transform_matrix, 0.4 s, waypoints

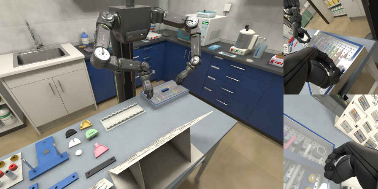R 442 -132 56, 0 3 -100, 95 -32 -1, 16, tips 9 25 104, 19 51 105, 6 58 105, -9 37 47, -18 35 43. L 467 164 57, 0 0 -100, 33 94 0, 18, tips 13 -24 105, 20 -55 105, 5 -53 105, -9 -36 47, -18 -35 43. Base. Camera 1025 -653 647, -63 49 -60, 61 79 0
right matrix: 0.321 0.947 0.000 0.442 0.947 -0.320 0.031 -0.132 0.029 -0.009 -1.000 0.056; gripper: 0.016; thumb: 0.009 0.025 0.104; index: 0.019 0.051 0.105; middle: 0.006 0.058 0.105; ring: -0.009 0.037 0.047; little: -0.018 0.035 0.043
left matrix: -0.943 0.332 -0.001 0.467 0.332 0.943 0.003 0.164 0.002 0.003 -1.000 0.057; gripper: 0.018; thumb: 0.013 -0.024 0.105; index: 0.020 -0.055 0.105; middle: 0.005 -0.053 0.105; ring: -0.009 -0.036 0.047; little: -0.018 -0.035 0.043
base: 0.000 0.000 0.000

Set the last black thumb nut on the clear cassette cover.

right matrix: 0.578 0.816 0.003 0.443 0.816 -0.578 0.022 -0.133 0.020 -0.010 -1.000 0.056; gripper: 0.002; thumb: 0.017 0.046 0.096; index: 0.018 0.043 0.102; middle: 0.005 0.042 0.100; ring: -0.009 0.037 0.046
left matrix: -0.707 0.707 -0.002 0.467 0.707 0.707 0.002 0.163 0.003 0.000 -1.000 0.056; gripper: 0.003; thumb: 0.015 -0.046 0.097; index: 0.019 -0.045 0.101; middle: 0.005 -0.048 0.103
